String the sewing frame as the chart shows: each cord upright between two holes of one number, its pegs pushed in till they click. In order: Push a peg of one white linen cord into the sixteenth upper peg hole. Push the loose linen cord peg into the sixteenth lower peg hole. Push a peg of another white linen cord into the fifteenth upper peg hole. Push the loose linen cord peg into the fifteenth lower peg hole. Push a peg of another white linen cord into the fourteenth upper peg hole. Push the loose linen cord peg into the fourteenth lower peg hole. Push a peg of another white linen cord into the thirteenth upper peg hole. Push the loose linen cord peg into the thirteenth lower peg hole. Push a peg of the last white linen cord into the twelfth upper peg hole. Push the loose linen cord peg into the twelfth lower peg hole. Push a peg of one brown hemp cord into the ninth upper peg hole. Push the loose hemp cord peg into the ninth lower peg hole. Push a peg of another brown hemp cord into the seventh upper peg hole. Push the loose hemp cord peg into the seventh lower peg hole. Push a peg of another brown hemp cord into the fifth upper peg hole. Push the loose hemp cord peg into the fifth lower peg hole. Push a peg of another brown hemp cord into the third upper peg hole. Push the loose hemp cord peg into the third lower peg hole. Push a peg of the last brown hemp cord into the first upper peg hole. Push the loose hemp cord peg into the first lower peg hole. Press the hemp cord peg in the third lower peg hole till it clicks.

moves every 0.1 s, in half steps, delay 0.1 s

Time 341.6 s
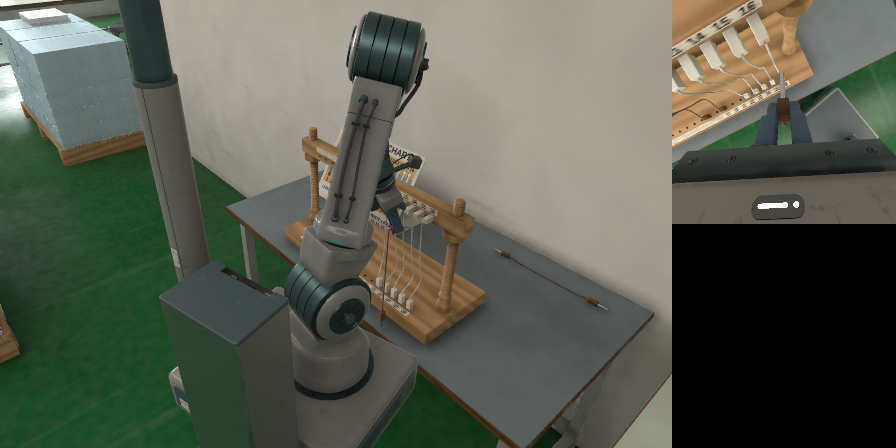C533 R534659496533594510531499405013e517542428

R449502570502488500500
R449502568502488500500
R447500566500488500500
R447498568500488500500
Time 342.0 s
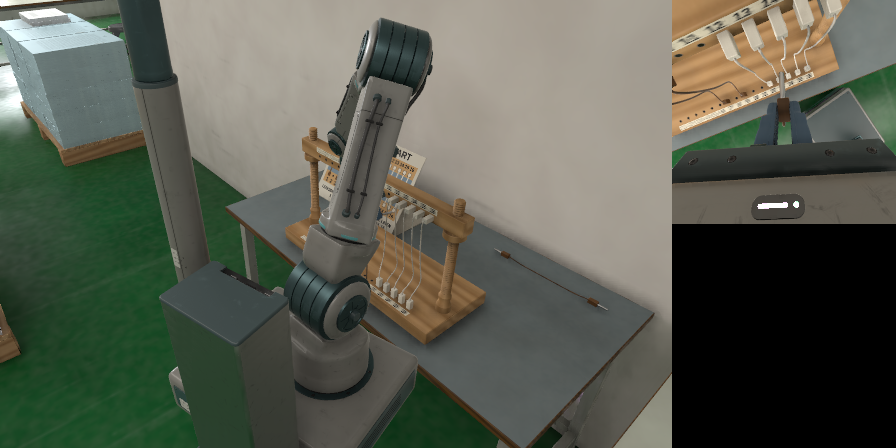C533 R523660510532594513539500408013e521546438

R447500570500488500500
R447500570500488500500
R447498568502488500500
R447500566502488500500e500534554
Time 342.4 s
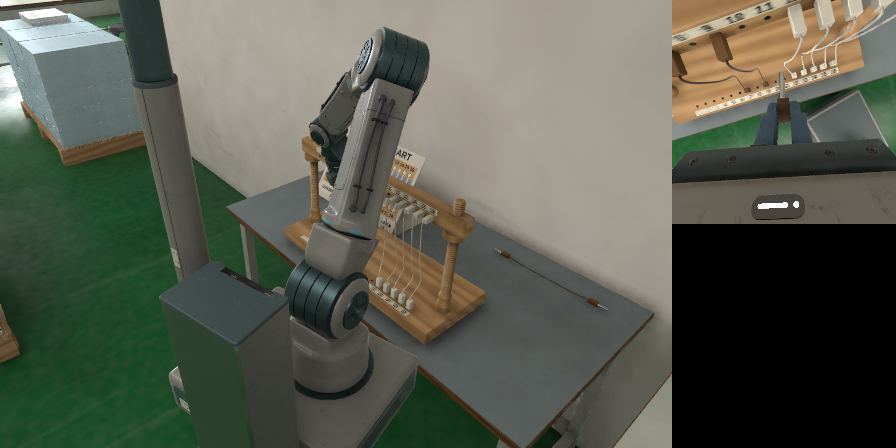C533 R512660525531594515547499412013e522552450

R449502564500490500500
R453502564500490500500
R455500561502488502500
R458500555502488502500
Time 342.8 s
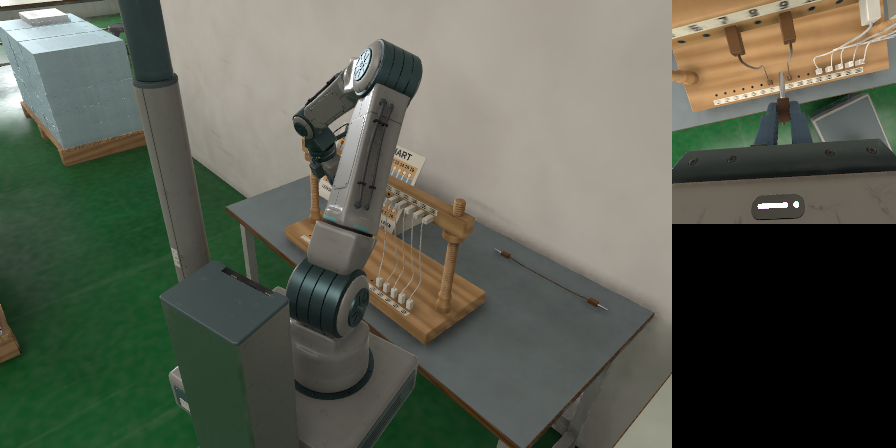C533 R501660538529594518554499416013e521559462

R466502552500490500500
R473504549500492500500
R479504545502492500500
R486502538502494500500
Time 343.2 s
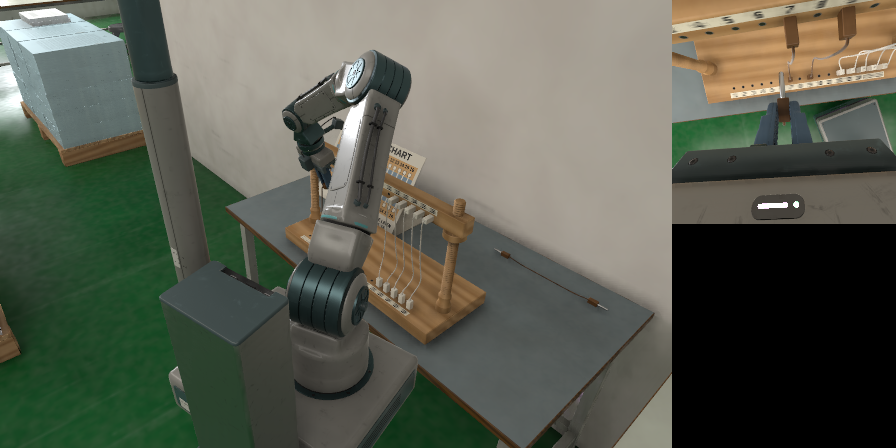C533 R493660550527594520560499420013e518566470

R494500533500496500500
R499502526500496500500
R502500522
R506500517
